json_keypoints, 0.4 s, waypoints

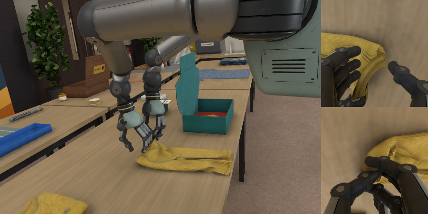R 555 -42 79, -9 22 -97, -95 -32 1, 0, tips 0 0 142, 23 -5 140, 0 13 150, -23 -14 139. L 556 59 75, -15 -5 -99, 94 30 -16, 43, tips 0 31 145, 23 -30 147, 0 -30 147, -23 -30 147. Base. Camera -31 655 480, 58 -76 -30, -80 -59 -9
{"right": {"points": [566.1, -68.6, 195.6, 564.9, -38.3, 79.0, 545.9, -44.8, 79.3], "thumb": [0.0, 0.1, 141.8], "index": [23.0, -4.9, 139.9], "middle": [0.0, 13.4, 149.6], "ring": [-23.0, -14.4, 138.8]}, "left": {"points": [574.1, 65.4, 193.2, 585.7, 68.9, 69.6, 526.1, 49.7, 79.8], "thumb": [0.0, 31.0, 145.0], "index": [23.0, -29.8, 146.8], "middle": [0.0, -30.1, 146.9], "ring": [-23.0, -30.0, 147.0]}, "base": [0.0, 0.0, 0.000]}

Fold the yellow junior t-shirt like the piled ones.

{"right": {"points": [566.0, -68.8, 195.6, 564.9, -38.5, 79.1, 545.8, -45.0, 79.3], "thumb": [0.0, 20.2, 127.0], "index": [23.0, -6.0, 139.2], "middle": [0.0, -12.8, 138.2], "ring": [-23.0, -14.3, 138.8]}, "left": {"points": [588.2, 65.8, 168.3, 599.8, 69.3, 44.4, 537.6, 49.2, 55.8], "thumb": [0.0, 32.8, 144.8], "index": [23.0, -30.9, 146.9], "middle": [0.0, -31.4, 146.8], "ring": [-23.0, -30.9, 146.9]}, "base": [0.0, -0.1, 0.000]}
